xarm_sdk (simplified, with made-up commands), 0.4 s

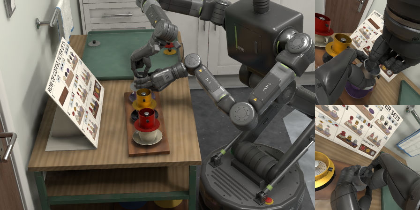R 503 -201 143, 0 0 -100, 68 -74 0, 3, tips 13 34 123, 16 59 125, 7 45 63, -10 43 56, -22 42 51. L 504 -199 120, 40 -82 -41, -90 -43 0, 50, tips 15 -13 124, 24 -77 125, 6 -79 125, -10 -43 56, -22 -42 51. Base. Camera 1378 1207 1099, -47 -69 -56, -82 57 -2
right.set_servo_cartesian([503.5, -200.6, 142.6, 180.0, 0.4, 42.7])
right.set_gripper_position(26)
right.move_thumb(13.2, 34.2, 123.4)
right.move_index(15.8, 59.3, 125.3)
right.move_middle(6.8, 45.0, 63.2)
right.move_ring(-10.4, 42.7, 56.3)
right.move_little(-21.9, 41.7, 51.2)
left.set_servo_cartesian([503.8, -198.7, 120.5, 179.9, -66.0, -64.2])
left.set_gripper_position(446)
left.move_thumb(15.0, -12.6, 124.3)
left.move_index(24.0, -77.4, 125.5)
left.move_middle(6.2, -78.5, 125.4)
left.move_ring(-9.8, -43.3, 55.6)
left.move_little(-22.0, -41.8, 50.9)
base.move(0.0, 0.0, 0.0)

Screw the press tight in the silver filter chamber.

right.set_servo_cartesian([502.8, -199.8, 141.2, 180.0, 0.7, 36.7])
right.set_gripper_position(0)
right.move_thumb(23.7, 74.3, 101.4)
right.move_index(24.7, 19.3, 101.2)
right.move_middle(6.8, 45.0, 63.1)
right.move_ring(-10.6, 42.9, 55.9)
right.move_little(-21.6, 41.7, 51.2)
left.set_servo_cartesian([503.7, -199.3, 120.1, 180.1, -66.1, -64.2])
left.set_gripper_position(313)
left.move_thumb(16.8, -43.3, 117.5)
left.move_index(21.6, -62.4, 123.2)
left.move_middle(5.6, -64.7, 121.9)
left.move_ring(-9.9, -43.5, 55.5)
left.move_little(-21.6, -41.8, 50.8)
base.move(0.0, -0.1, 0.0)
